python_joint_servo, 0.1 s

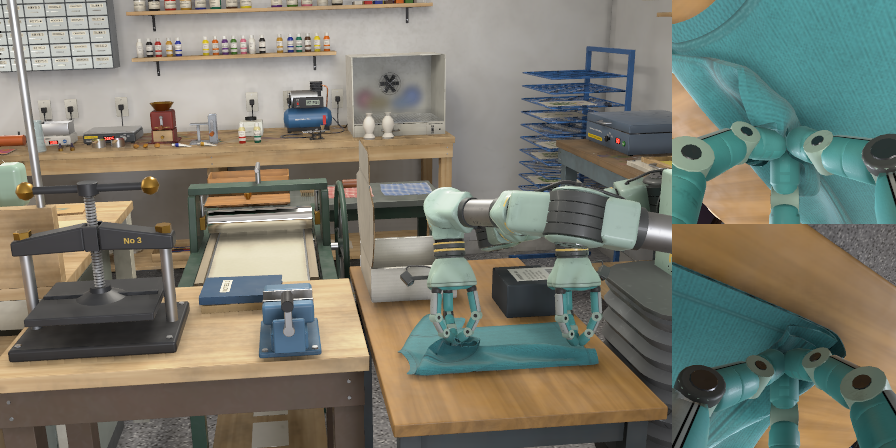R joints 77 14 -69 127 -136 118 159, 336 43 38, 0 30 -95, 0 95 30, 0, tips 0 -7 147, 6 4 148, -6 4 148. L joints 103 -4 -110 61 -119 120 -70, 560 20 41, 0 35 -94, 1 -94 -35, 2, tips 0 10 143, 7 -3 142, -7 -4 142. Torso joints 262. Base. Camera 853 1266 622, -6 -96 -27, -100 7 -3
right.servo_j([1.342, 0.245, -1.197, 2.225, -2.371, 2.062, 2.783])
right.gripper.move(0.000)
right.move_thumb(0.000, -0.007, 0.147)
right.move_index(0.006, 0.004, 0.148)
right.move_middle(-0.006, 0.004, 0.148)
left.servo_j([1.805, -0.072, -1.916, 1.061, -2.078, 2.092, -1.217])
left.gripper.move(0.002)
left.move_thumb(0.000, 0.010, 0.143)
left.move_index(0.007, -0.003, 0.142)
left.move_middle(-0.007, -0.004, 0.142)
torso.move(0.262)
base.move(0.000, 0.000, 0.000)

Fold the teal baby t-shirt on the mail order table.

right.servo_j([1.393, 0.231, -1.212, 2.200, -2.338, 2.109, 2.771])
right.move_thumb(0.000, -0.001, 0.145)
right.move_index(0.000, 0.001, 0.144)
right.move_middle(0.000, 0.000, 0.144)
left.servo_j([1.784, -0.102, -1.933, 1.023, -2.082, 2.090, -1.222])
left.gripper.move(0.016)
left.move_thumb(0.000, -0.009, 0.130)
left.move_index(-0.017, 0.009, 0.122)
left.move_middle(0.018, 0.009, 0.122)
